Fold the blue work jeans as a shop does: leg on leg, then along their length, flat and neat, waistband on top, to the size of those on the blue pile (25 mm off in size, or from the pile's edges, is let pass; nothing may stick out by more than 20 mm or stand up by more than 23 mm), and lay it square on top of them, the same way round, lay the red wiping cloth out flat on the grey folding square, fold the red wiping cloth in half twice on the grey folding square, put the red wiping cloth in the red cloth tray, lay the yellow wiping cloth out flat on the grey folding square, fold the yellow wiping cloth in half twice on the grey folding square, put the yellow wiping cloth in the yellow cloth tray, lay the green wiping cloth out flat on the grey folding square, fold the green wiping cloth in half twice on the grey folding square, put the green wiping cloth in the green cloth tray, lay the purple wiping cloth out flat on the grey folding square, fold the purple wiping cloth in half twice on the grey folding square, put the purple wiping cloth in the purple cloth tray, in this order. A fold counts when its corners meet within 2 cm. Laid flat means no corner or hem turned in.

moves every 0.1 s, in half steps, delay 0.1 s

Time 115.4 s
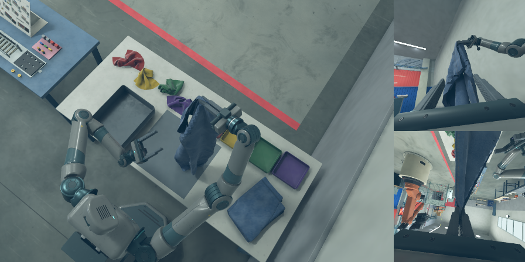C570 R515788392436532570427503432005e536832295 L466884377575439527534500406090e352908412

hold
hold
hold
hold
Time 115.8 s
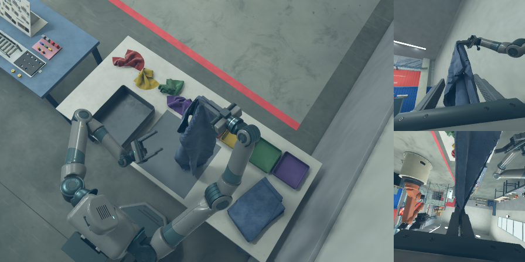C570 R515788392436532570427503432005e536832295 L466884377575439527534500406090e352908412

hold
hold
hold
hold
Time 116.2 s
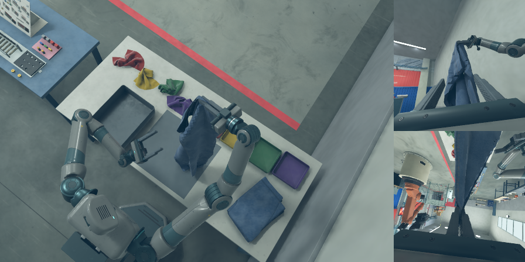C570 R515788392436532570427503432005e536832295 L466884377575439527534500406090e352908412

hold
hold
hold
hold
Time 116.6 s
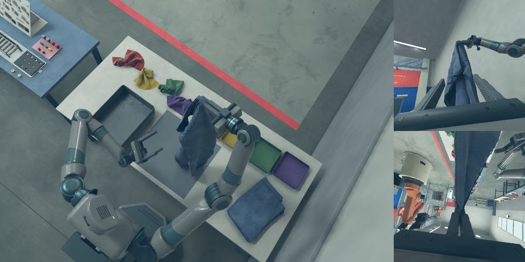C570 R515788392436532570427503432005e536832295 L466884377575439527534500406090e352908412

hold
hold
hold
hold
